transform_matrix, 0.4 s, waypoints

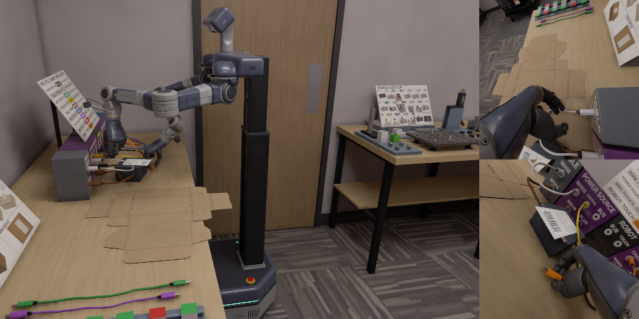R 399 1 17, 10 -6 -99, 96 28 8, 11, tips 15 34 124, 23 59 125, 6 60 125, -9 40 57, -21 40 51. L 565 241 178, 34 -19 -92, 45 -83 34, 24, tips 15 -27 124, 23 -66 126, 6 -66 125, -10 -40 66, -22 -39 60. Base. Camera 323 1688 667, -20 -92 -35, -98 20 2
right matrix: -0.272 0.957 0.100 0.399 0.959 0.278 -0.057 0.001 -0.082 0.081 -0.993 0.017; gripper: 0.011; thumb: 0.015 0.034 0.124; index: 0.023 0.059 0.125; middle: 0.006 0.060 0.125; ring: -0.009 0.040 0.057; little: -0.021 0.040 0.051
left matrix: 0.827 0.445 0.342 0.565 0.525 -0.829 -0.192 0.241 0.198 0.339 -0.920 0.178; gripper: 0.024; thumb: 0.015 -0.027 0.124; index: 0.023 -0.066 0.126; middle: 0.006 -0.066 0.125; ring: -0.010 -0.040 0.066; little: -0.022 -0.039 0.060
base: 0.000 0.000 0.000

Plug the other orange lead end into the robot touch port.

right matrix: -0.272 0.957 0.100 0.399 0.959 0.278 -0.056 0.000 -0.082 0.081 -0.993 0.021; gripper: 0.000; thumb: 0.016 0.053 0.117; index: 0.021 0.049 0.122; middle: 0.005 0.051 0.121; ring: -0.010 0.042 0.056; little: -0.021 0.041 0.051
left middle: 0.007 -0.067 0.125; little: -0.021 -0.039 0.059
